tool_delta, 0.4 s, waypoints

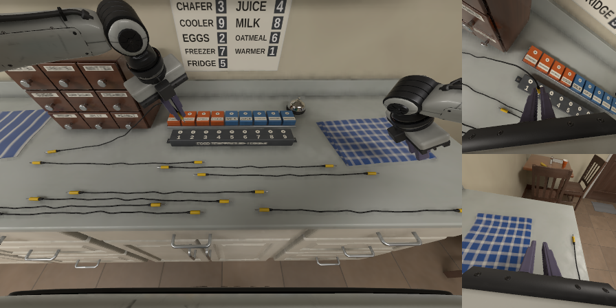R 547 362 310, 71 70 1, 2 0 -100, 17. L -164 314 427, 5 93 37, 77 -27 58, 8. Base. Head 0 50. Camera 449, 0 77 64, 100 0 0

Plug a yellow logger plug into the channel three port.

L481538505499522528492 B500500500
